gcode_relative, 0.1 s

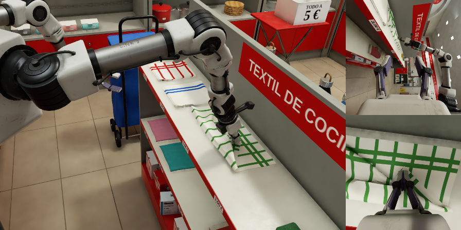R 567 -601 921, 35 -25 -90, -58 -81 0, 0. L 584 -75 1010, 9 -99 -5, -13 -6 99, 60. Camera -372 -755 1686, 74 33 -59, 43 -90 3

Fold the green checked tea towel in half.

G4 P0
